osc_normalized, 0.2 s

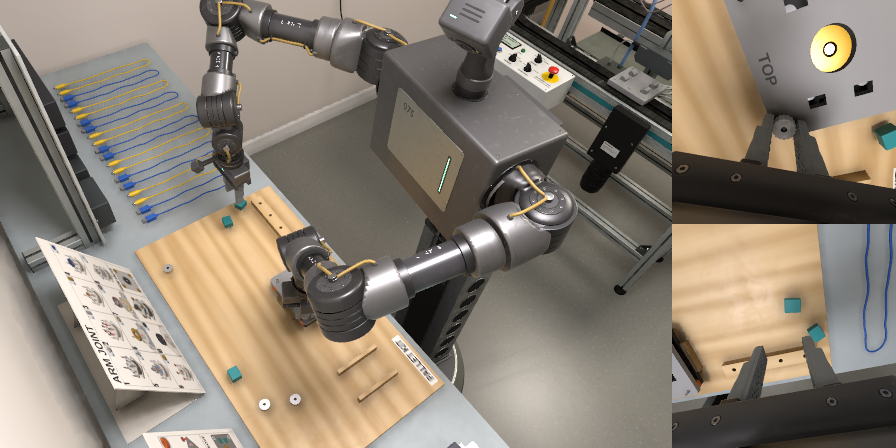R 420 -353 157, 1 0 -100, 14 -99 0, 42. L 395 12 67, 0 0 -100, -93 37 0, 24. Base. Camera 715 571 1250, -35 -51 -79, -87 49 7

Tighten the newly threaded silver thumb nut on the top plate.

[0.000, 0.000, 0.000, 0.000, 0.000, 0.000, 0.23, -0.005, 0.003, 0.000, 0.009, -0.007, -0.662, 1.00, 0.000, 0.000, 0.000]
